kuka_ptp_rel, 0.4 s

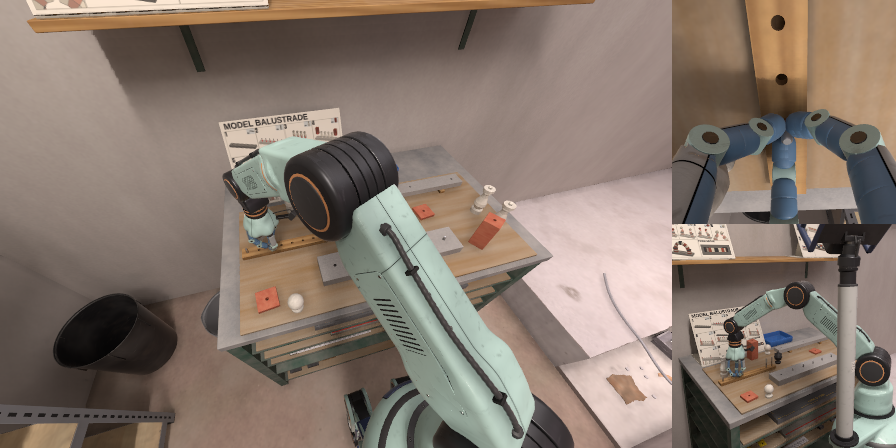R joints -29 42 77 -5 54 -116, 509 292 44, 0 0 -100, -85 53 0, 3, tips 0 -8 146, 9 5 146, -9 5 146. Torso joints 280. Base. Head -14 50. Camera 47 191 646, 62 -16 -77, -24 -97 0

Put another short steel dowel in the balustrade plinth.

PTP_REL {A1 -0.19, A2 -2.11, A3 -0.76, A4 0.13, A5 2.88, A6 -0.07}
GRIP(0.0)
